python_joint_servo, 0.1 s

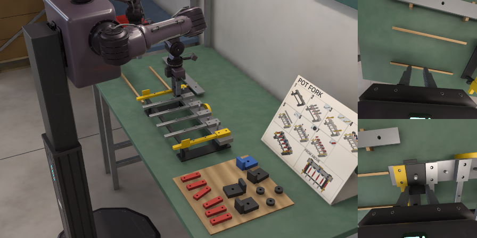R joints 93 -3 -118 82 -63 7 1, 438 59 94, 0 0 -100, -10 -99 0, 39. L joints 97 76 -111 110 -76 -3 -56, 403 373 149, 0 0 -100, 1 -100 0, 31. Torso joints 854. Base. Camera -395 -1476 1084, 40 73 -55, 87 -50 -3
right.servo_j([1.629, -0.046, -2.055, 1.432, -1.091, 0.115, 0.024])
right.gripper.move(0.039)
left.servo_j([1.698, 1.327, -1.934, 1.919, -1.334, -0.054, -0.978])
left.gripper.move(0.031)
torso.move(0.854)
base.move(0.000, 0.000, 0.000)

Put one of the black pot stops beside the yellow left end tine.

right.servo_j([1.626, -0.048, -2.057, 1.430, -1.089, 0.113, 0.025])
right.gripper.move(0.053)
left.servo_j([1.698, 1.326, -1.934, 1.916, -1.334, -0.052, -0.980])
